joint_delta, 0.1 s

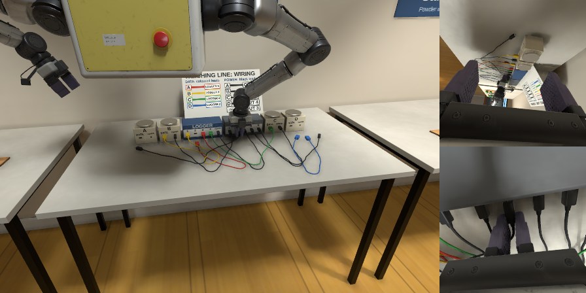R joints 63 53 -120 113 34 -50 77, 355 -270 783, 18 4 -98, 18 -98 0, 12. L joints 39 111 -76 140 105 -38 -66, 223 384 1029, 8 -46 -88, 99 17 0, 94. Torso joints 430. Base. Camera -706 -210 1270, 88 3 -47, 2 -100 -2

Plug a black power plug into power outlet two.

R502498501496505502497489 B500500500
